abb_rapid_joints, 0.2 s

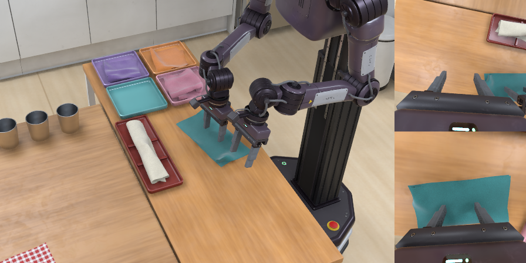R joints 6 1 -32 87 -55 -87 -103, 379 8 29, 6 0 -100, 19 -98 1, 68. L joints -16 0 7 123 -25 -92 -156, 412 246 144, 27 7 -96, 10 -99 -4, 66. Torso joints 791. Base. Camera 1067 1300 1339, -33 -67 -67, -91 42 3
T_ROB_R: MoveAbsJ [6.0,0.8,-32.2,86.7,-55.3,-87.2,-103.4], vmax, fine, tool0;
T_ROB_R: g_MoveTo 67.9;
T_ROB_L: MoveAbsJ [-15.6,-0.4,6.9,123.5,-25.4,-91.6,-155.5], vmax, fine, tool0;
T_ROB_L: g_MoveTo 66.0;
Set_torso [790.8];
Set_base [0.0,0.0,0.0];

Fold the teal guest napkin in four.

T_ROB_R: MoveAbsJ [6.9,1.8,-33.5,85.6,-54.5,-85.6,-103.0], vmax, fine, tool0;
T_ROB_L: MoveAbsJ [-15.7,-0.4,6.8,123.5,-25.4,-91.6,-155.5], vmax, fine, tool0;
Set_base [-0.1,0.0,0.0];
